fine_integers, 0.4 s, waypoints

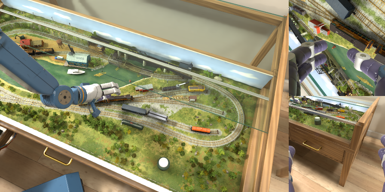R 619 -341 168, 32 92 -22, 94 -30 14, 126, tips 0 -75 146, 12 74 147, -12 74 147. L 562 410 82, 67 19 -72, -74 15 -65, 30, tips 0 24 145, 12 -22 146, -12 -23 147. Camera 539 4 796, 17 43 -89, 93 -38 -1
61877,-34100,16755,-15825,-13072,-14032,12610,0,-7487,14559,1151,7362,14674,-1152,7362,14674,56220,41011,8221,-16395,17796,-4386,2986,0,2415,14484,1152,-2223,14645,-1152,-2338,14661

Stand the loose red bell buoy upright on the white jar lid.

61881,-34097,16754,-15826,-13073,-14031,12610,0,-7487,14560,1152,7360,14675,-1151,7360,14675,56679,43371,7734,-13504,18851,-2107,1452,0,1644,14551,1152,-1351,14704,-1151,-1493,14679
